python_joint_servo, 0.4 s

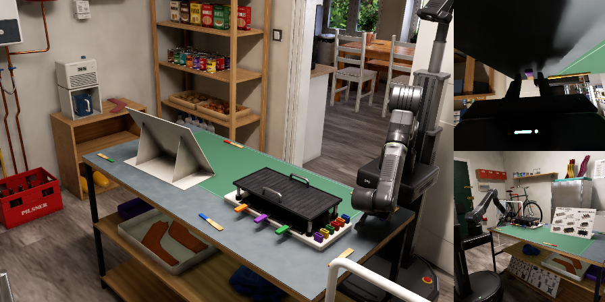R joints -20 62 69 16 98 16, 455 142 21, -79 0 -62, -1 -100 1, 34. Torso joints 445. Base. Camera 1826 693 875, -65 -65 -40, -71 70 1
arm.servo_j([-0.349, 1.086, 1.208, 0.279, 1.716, 0.272])
arm.gripper.move(0.034)
torso.move(0.445)
base.move(0.000, 0.000, 0.000)

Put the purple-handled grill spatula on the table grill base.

arm.servo_j([-0.347, 1.098, 1.207, 0.279, 1.704, 0.265])
